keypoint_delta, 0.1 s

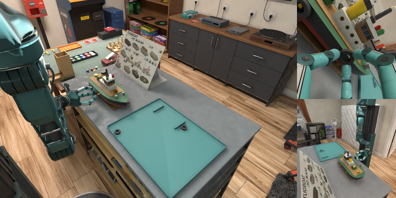R -324 657 870, 76 18 63, 63 -47 -62, 26, tips 0 -23 152, 19 11 152, -17 10 151. Base. Camera 1586, 0 63 78, 100 0 0

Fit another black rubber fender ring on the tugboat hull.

R499521498509486494490498513t500514494i486490492m513490493 B500500500
